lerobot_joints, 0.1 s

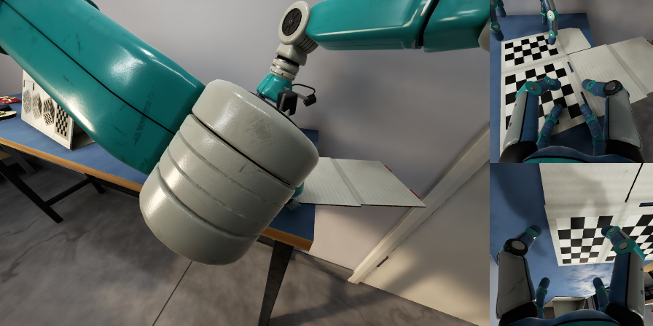R joints 76 13 -57 42 86 -78 -95, 575 -13 864, -6 35 -94, -67 68 29, 112, tips 0 -63 124, 63 0 123, 0 63 123, -63 0 123. L joints 82 15 -102 116 -164 85 67, 392 -45 851, 73 -29 -62, 15 -82 56, 46, tips 0 30 123, 29 0 123, 0 -29 123, -29 0 123. Torso joints 430. Base. Head 3 36. Camera 165 4 1039, 81 4 -58, 5 -100 0
{"right_j1.pos": 76.3, "right_j2.pos": 13.1, "right_j3.pos": -57.4, "right_j4.pos": 41.9, "right_j5.pos": 85.7, "right_j6.pos": -78.2, "right_j7.pos": -94.7, "right_grip.pos": 89, "right_thumb_x.pos": 0.0, "right_thumb_y.pos": -62.7, "right_thumb_z.pos": 123.5, "right_index_x.pos": 62.8, "right_index_y.pos": 0.0, "right_index_z.pos": 123.2, "right_middle_x.pos": 0.0, "right_middle_y.pos": 62.9, "right_middle_z.pos": 123.2, "right_ring_x.pos": -62.8, "right_ring_y.pos": 0.0, "right_ring_z.pos": 123.2, "left_j1.pos": 81.7, "left_j2.pos": 15.4, "left_j3.pos": -101.7, "left_j4.pos": 115.7, "left_j5.pos": -164.0, "left_j6.pos": 85.2, "left_j7.pos": 67.3, "left_grip.pos": 36, "left_thumb_x.pos": 0.0, "left_thumb_y.pos": 29.9, "left_thumb_z.pos": 123.1, "left_index_x.pos": 29.2, "left_index_y.pos": 0.0, "left_index_z.pos": 122.8, "left_middle_x.pos": 0.0, "left_middle_y.pos": -29.3, "left_middle_z.pos": 122.8, "left_ring_x.pos": -29.1, "left_ring_y.pos": 0.0, "left_ring_z.pos": 122.8, "t1.pos": 430.4, "forward.pos": 0.0, "left.pos": 0.0, "turn_left.pos": 0.0, "pan.pos": 2.9, "tilt.pos": 35.5}

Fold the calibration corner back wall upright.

{"right_j1.pos": 76.2, "right_j2.pos": 12.7, "right_j3.pos": -57.5, "right_j4.pos": 41.1, "right_j5.pos": 85.6, "right_j6.pos": -77.9, "right_j7.pos": -95.3, "right_grip.pos": 89, "right_thumb_x.pos": 0.0, "right_thumb_y.pos": -62.8, "right_thumb_z.pos": 123.5, "right_index_x.pos": 62.6, "right_index_y.pos": 0.0, "right_index_z.pos": 122.8, "right_middle_x.pos": 0.0, "right_middle_y.pos": 62.6, "right_middle_z.pos": 122.8, "right_ring_x.pos": -62.6, "right_ring_y.pos": 0.0, "right_ring_z.pos": 122.8, "left_j1.pos": 82.8, "left_j2.pos": 14.6, "left_j3.pos": -103.8, "left_j4.pos": 114.5, "left_j5.pos": -163.9, "left_j6.pos": 83.8, "left_j7.pos": 69.5, "left_grip.pos": 37, "left_thumb_x.pos": 0.0, "left_thumb_y.pos": 30.1, "left_thumb_z.pos": 123.2, "left_index_x.pos": 29.6, "left_index_y.pos": 0.0, "left_index_z.pos": 122.9, "left_middle_x.pos": 0.0, "left_middle_y.pos": -29.6, "left_middle_z.pos": 122.9, "left_ring_x.pos": -29.5, "left_ring_y.pos": 0.0, "left_ring_z.pos": 122.9, "t1.pos": 430.3, "forward.pos": -0.1, "left.pos": 0.0, "turn_left.pos": 0.0, "pan.pos": 3.0, "tilt.pos": 35.5}
